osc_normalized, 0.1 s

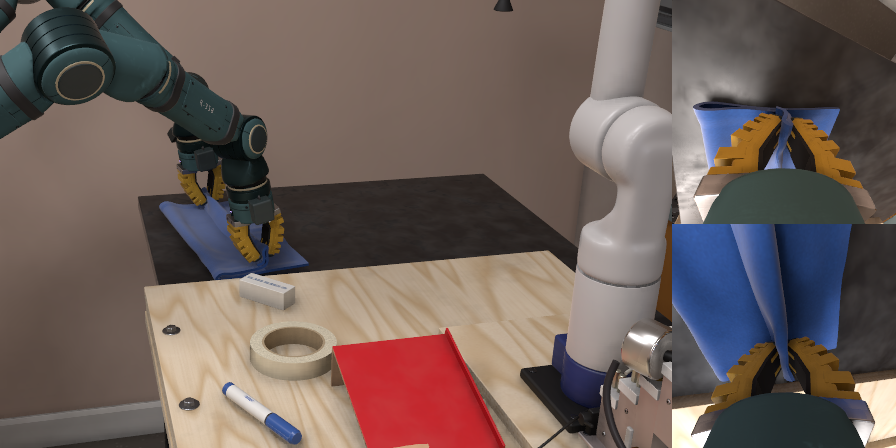R 641 -27 12, 17 3 -99, 97 18 17, 5. L 594 245 11, 16 3 -99, 97 17 17, 3. Camera 366 -1428 629, 26 89 -37, 96 -27 3

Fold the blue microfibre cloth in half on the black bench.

[0.004, 0.002, -0.001, 0.000, 0.000, 0.000, 0.86, 0.005, 0.002, -0.003, 0.000, 0.000, 0.000, 0.93]
